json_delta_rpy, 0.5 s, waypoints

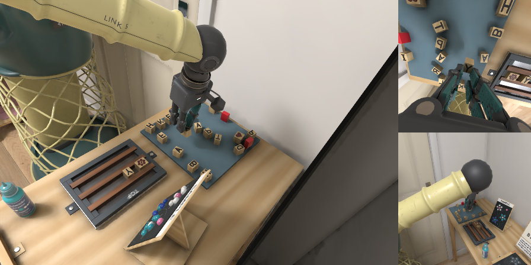R 712 -5 94, -22 5 -97, -14 -99 -2, 17. Camera 1002 -379 536, -37 60 -71, 79 61 10

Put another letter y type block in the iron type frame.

{"arm": {"position": {"x": -67.1, "y": -118.9, "z": -13.1}, "rotation": {"roll": -1.4, "pitch": -4.1, "yaw": 2.6}, "grip": 0.09}}
